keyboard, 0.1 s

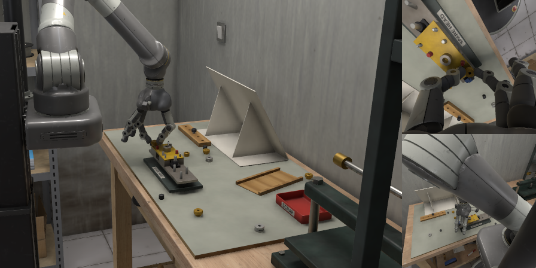R -141 596 1720, -1 100 1, -96 -1 29, 17, tips 0 -20 175, 30 95 176, 0 21 178, -30 95 176. Base. Camera 707, 1 32 95, 100 -3 0

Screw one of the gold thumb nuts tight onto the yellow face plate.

> f1 s1 e2 x15
